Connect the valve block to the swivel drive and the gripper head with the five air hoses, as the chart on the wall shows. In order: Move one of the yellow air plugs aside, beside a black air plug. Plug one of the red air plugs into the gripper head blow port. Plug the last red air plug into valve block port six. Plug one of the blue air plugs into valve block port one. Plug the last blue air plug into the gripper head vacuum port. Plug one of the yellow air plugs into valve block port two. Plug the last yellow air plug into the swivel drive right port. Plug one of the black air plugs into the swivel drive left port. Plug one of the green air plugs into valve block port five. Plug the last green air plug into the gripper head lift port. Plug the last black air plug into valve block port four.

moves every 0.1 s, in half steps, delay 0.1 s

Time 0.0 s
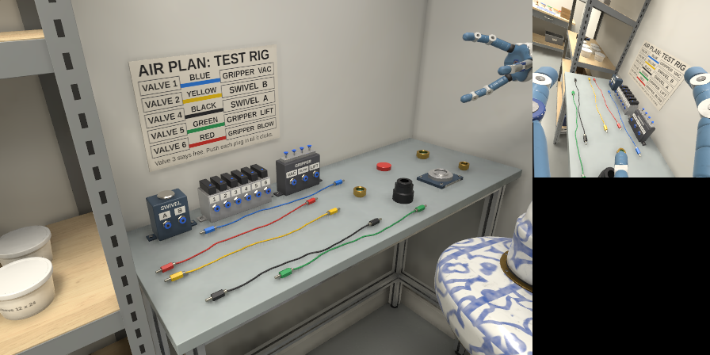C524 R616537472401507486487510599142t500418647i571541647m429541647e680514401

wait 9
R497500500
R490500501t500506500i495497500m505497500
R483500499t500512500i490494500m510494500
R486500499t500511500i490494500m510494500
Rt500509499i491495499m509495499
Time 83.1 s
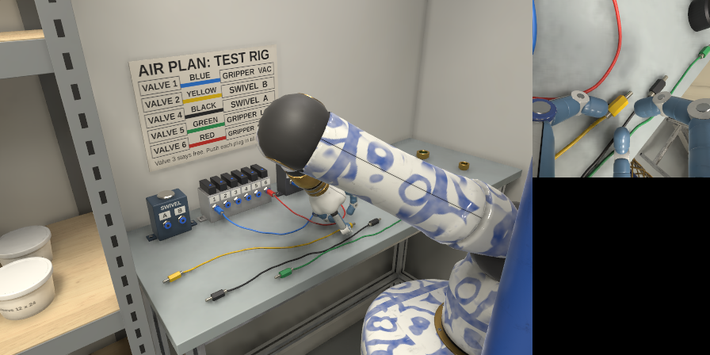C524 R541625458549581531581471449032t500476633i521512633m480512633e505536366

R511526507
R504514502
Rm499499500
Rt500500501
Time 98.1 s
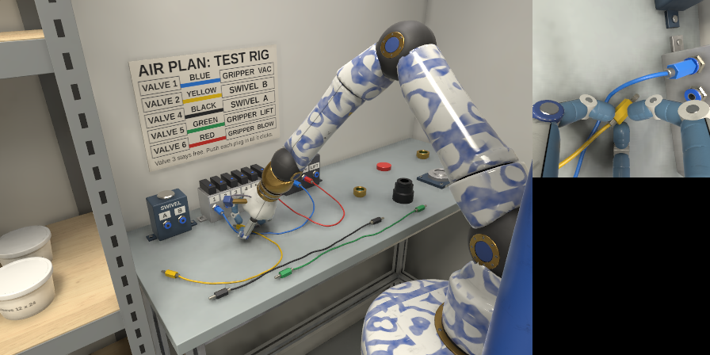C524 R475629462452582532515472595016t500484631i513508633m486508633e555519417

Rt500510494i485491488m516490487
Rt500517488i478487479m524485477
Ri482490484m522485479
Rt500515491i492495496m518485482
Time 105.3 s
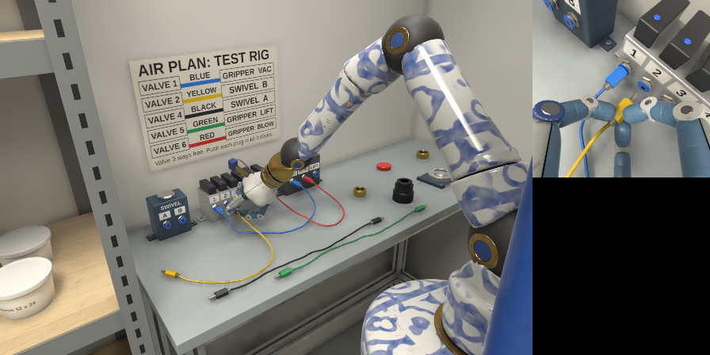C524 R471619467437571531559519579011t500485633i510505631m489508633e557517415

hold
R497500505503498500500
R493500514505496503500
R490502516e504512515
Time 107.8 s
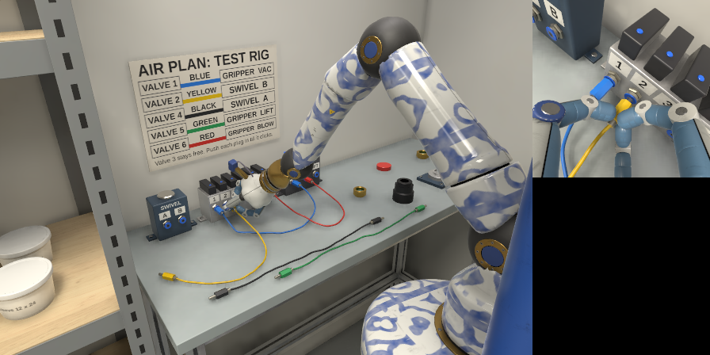C524 R468619472433563540561515578008t500485632i504502627m488510634e546517410

Rt500496500i503502500m497502500
Rt500498500i505503502m497501500
Ri507504504m498500499
Ri507504504m499499499
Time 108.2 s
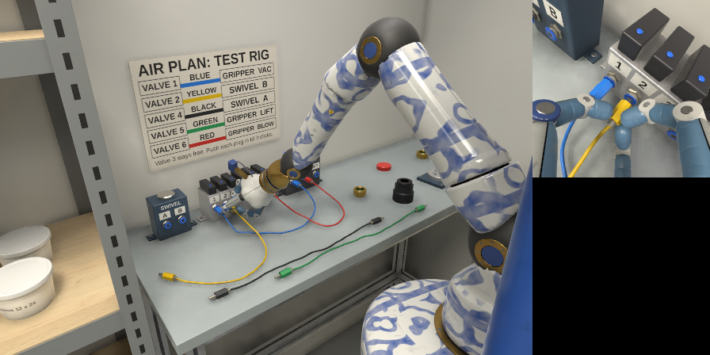C524 R468619472433563540561515578015t500481632i508505627m485511633e546517410

R500500500i505503503
R500500500503500500500i503502502m500499500
R500502497505500503500i502501502
R501502492508502506500
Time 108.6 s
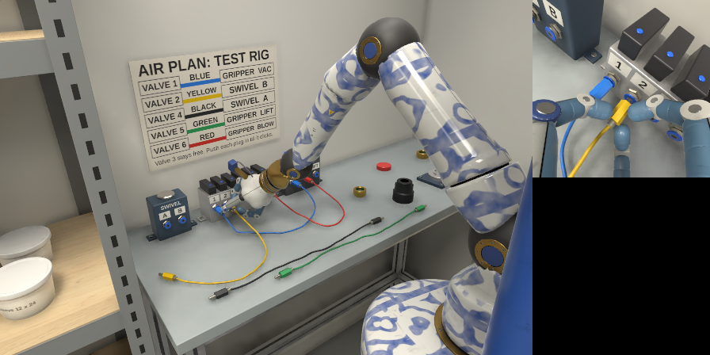C524 R468619472433562541561514578020t500481632i515508631m484510633e545517409

R504502489512502508500
R504502492514502507500
R503502495512502505500
R503500497507502505500
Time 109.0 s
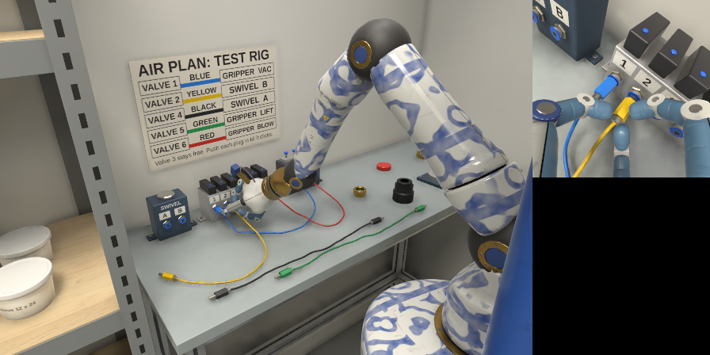C524 R468620470431556545561511579021t500481632i516509632m484510633e541517407

hold
R500500500
hold
Rt500503500i498499500m502498500
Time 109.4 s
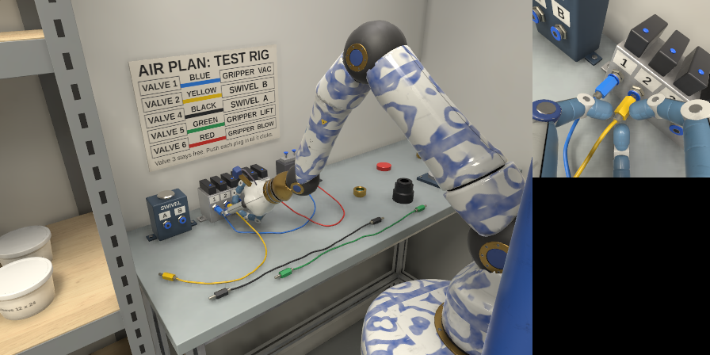C524 R469620470430553548561510579021t500481632i516509632m484510633e539518406

Rt500505500i496498500m504497500
R500500500502500499500m504497500
Rt500504500i496498500m505497500
Rt500502500i498499500m502499500
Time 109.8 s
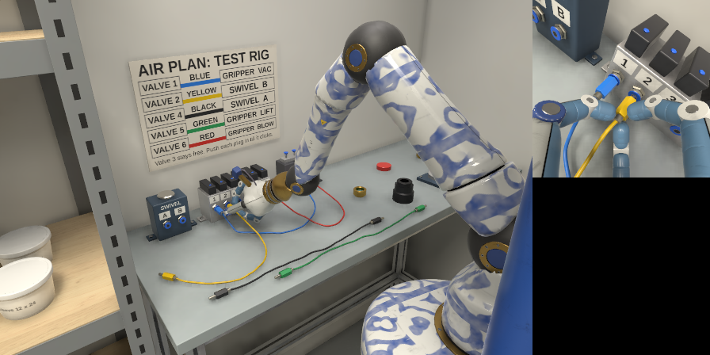C524 R468620470430553548561510579014t500486632i513508633m487507633e539518406

R497498503t500503497i494496495m506496495
R495498507t500509493i487492489m514492488
R493500511t500512490i484491485m517491484
R492500515t500515489i483490486m520490482
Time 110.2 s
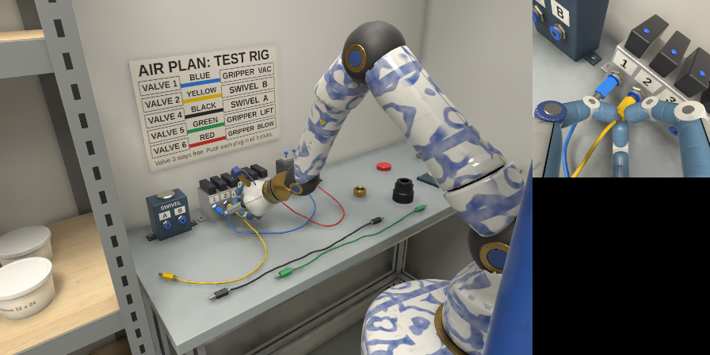C524 R468620470430553548561509579009t500487632i510506630m488505632e539518406

R490500519t500517487i483490487m523489479
R488500520t500519485i483490488m525488476
R490500519t500518485i489493494m525488475
Rt500517487i487492491m524488477
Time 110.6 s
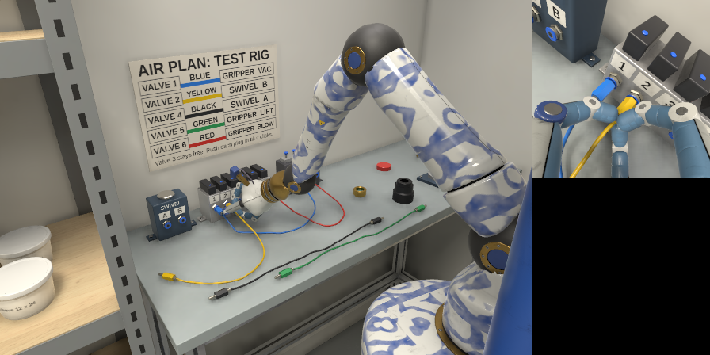C524 R467620472430554547561509579004t500487631i504502624m488505632e539519407

R496498508t500516487m523488477
R502498499i488493491m523489478
R503498495t500515488i489493492m522489479
R503498495t500514488i490494493m521490480
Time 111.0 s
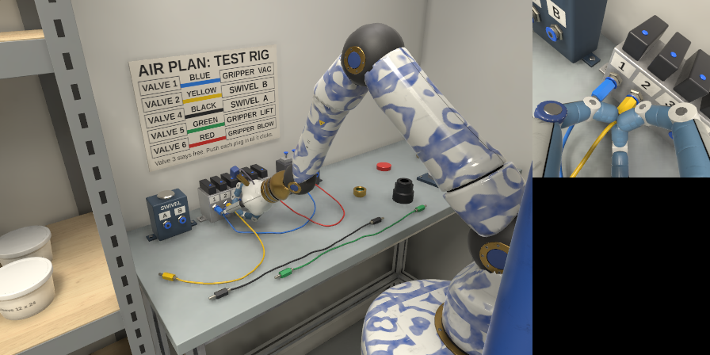C524 R467620472430553548561509579004t500488632i504502625m488505633e539519406

Rt500514489i491494496m521489481
Rt500512492i497498501m517489485
Rt500509495i501500504m513491490
Rt500506497i504502506m510493493
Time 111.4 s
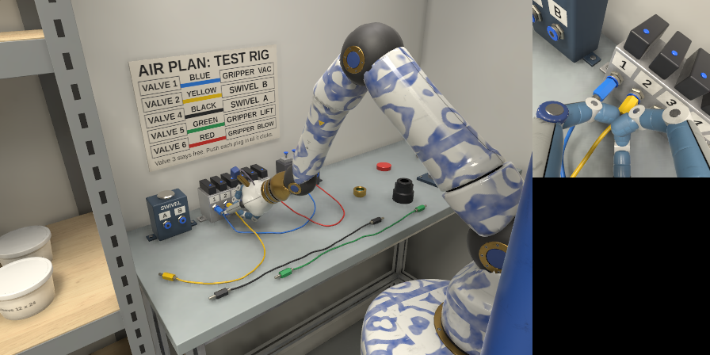C524 R468620471430553548561509579000t500489631i498499622m490507633e539518406

Rt500505497i505502507m508494494
Rt500504498i506503507m507495495
Rt500503498i507503507m506495496
R500500500t500503498i507503507m505496496
Rt500502498i508504507m504496496
Rt500496499i513507508m498500498
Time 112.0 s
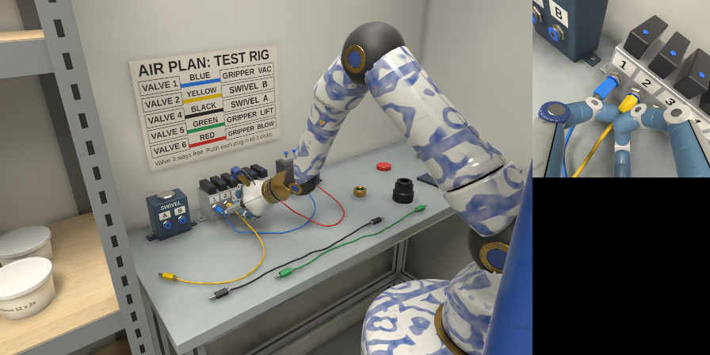C524 R468620471430553548561510579000t500489633i500500624m490507634e539518406

Rt500490500i518510508m492503498
Rt500489501i518510507m490504499
Rt500492500m491504500
hold
